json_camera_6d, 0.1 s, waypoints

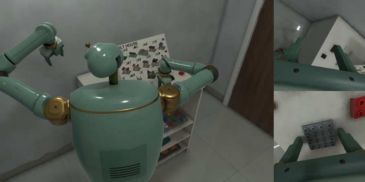R 172 -6 1505, -2 79 61, -39 -57 72, 82. L -432 -172 1204, -11 45 89, 60 -68 42, 73. Base. Camera 926, 2 -79 -61
{"right": {"position": [0.172, -0.006, 1.505], "rotation": [-0.921, 0.227, -0.315, -0.388, -0.570, 0.724], "gripper": 0.082}, "left": {"position": [-0.432, -0.172, 1.204], "rotation": [-0.791, -0.579, 0.199, 0.603, -0.679, 0.419], "gripper": 0.073}, "base": [0.000, 0.000, 0.000]}

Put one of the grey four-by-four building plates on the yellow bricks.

{"right": {"position": [0.173, -0.006, 1.505], "rotation": [-0.921, 0.227, -0.315, -0.388, -0.571, 0.723], "gripper": 0.042}, "left": {"position": [-0.432, -0.172, 1.205], "rotation": [-0.784, -0.585, 0.209, 0.613, -0.674, 0.412], "gripper": 0.073}, "base": [0.000, 0.000, 0.001]}
